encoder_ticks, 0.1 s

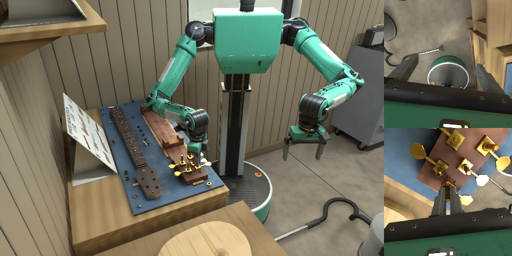R joints 35 31 -37 93 45 -104 144, 598 -253 92, 1 0 -100, -94 34 -1, 8. L joints 68 21 -66 73 66 -98 45, 701 131 197, 0 0 -100, 0 -100 0, 110. Torso joints 790. Base. Camera 1524 -257 833, -85 -1 -52, 0 100 -2
2452,2400,1624,3109,2555,866,3685,8,2823,2292,1295,2875,2796,936,2563,110,790,0,0,2048

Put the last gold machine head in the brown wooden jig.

2450,2402,1622,3107,2557,873,3685,0,2823,2292,1296,2874,2796,936,2563,110,790,0,0,2048
